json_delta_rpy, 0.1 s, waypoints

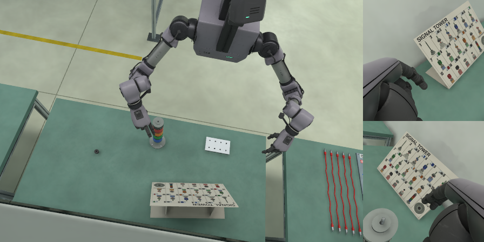R 495 -295 340, -10 11 -99, 84 53 -2, 96, tips 15 -10 123, 26 105 125, 5 106 125, -11 40 66, -27 38 59. L 480 325 316, -8 -24 -97, -97 23 3, 48, tips 15 -3 124, 24 -90 126, 5 -43 74, -11 -40 66, -27 -38 59. Base. Camera 955 -166 1452, -42 3 -91, -15 98 10

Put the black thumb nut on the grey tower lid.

{"right": {"position": {"x": 15.1, "y": -59.6, "z": -48.0}, "rotation": {"roll": -1.1, "pitch": -0.6, "yaw": -9.3}, "grip": 0.69, "thumb": {"thumb_x": 0.0, "thumb_y": 20.0, "thumb_z": 0.8}, "index": {"index_x": -1.7, "index_y": -15.9, "index_z": 1.1}, "middle": {"middle_x": 0.0, "middle_y": -17.3, "middle_z": 0.0}, "ring": {"ring_x": -0.1, "ring_y": 0.2, "ring_z": -0.4}, "little": {"little_x": -0.3, "little_y": -0.1, "little_z": 0.1}}, "left": {"position": {"x": -0.2, "y": -0.4, "z": -0.2}, "rotation": {"roll": -0.5, "pitch": -0.6, "yaw": 0.4}, "thumb": {"thumb_x": 0.2, "thumb_y": -0.2, "thumb_z": 0.0}, "index": {"index_x": 0.1, "index_y": 0.4, "index_z": -0.1}, "middle": {"middle_x": 0.0, "middle_y": 0.0, "middle_z": 0.1}, "ring": {"ring_x": -0.2, "ring_y": 0.0, "ring_z": -0.6}, "little": {"little_x": -0.2, "little_y": -0.1, "little_z": -0.1}}}
